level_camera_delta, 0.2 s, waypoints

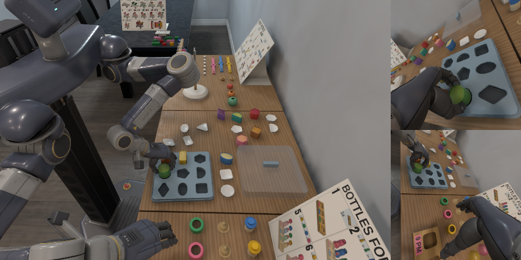R -125 546 186, 0 100 0, 68 0 73, 96, tips 15 -12 123, 21 106 124, 4 106 125, -13 107 122, -28 104 102. L -135 705 537, 1 100 0, -91 1 -41, 39, tips 16 -20 124, 24 -74 125, 5 -75 125, -10 -43 56, -22 -42 51. Camera 759, -1 68 73, 100 2 0

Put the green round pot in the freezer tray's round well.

R500500500499499500500 L500504501500500500486t500483497i498508499m501508498r501501500l500500500
